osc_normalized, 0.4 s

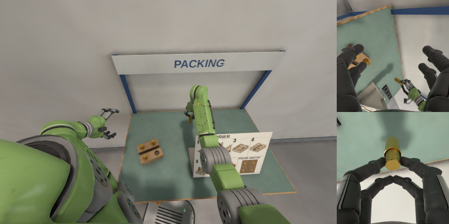R 647 -13 192, 27 2 -96, -5 100 1, 18, tips 18 -17 146, 18 17 147, -18 6 142, -18 -5 142. L 372 380 331, 71 0 -71, 71 0 71, 103, tips 19 60 147, 18 -59 147, -18 -59 146, -18 59 146. Base. Head 14 50. Camera 109 20 831, 62 16 -77, 24 -97 0

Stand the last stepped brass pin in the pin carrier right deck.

[-0.480, 0.349, -0.040, 0.006, -0.021, 0.277, 0.95, 0.000, 0.000, 0.000, 0.000, 0.000, 0.000, 0.000, 0.000, 0.000, 0.000, 0.000, 0.000, 0.000, 0.000, 0.000, 0.000, 0.000, 0.000, -0.63, 0.000, 0.000, 0.000, 0.000, 0.000, 0.000, 0.000, 0.000, 0.000, 0.000, 0.000, 0.000, 0.000, 0.000, 0.000, 0.000, 0.000]
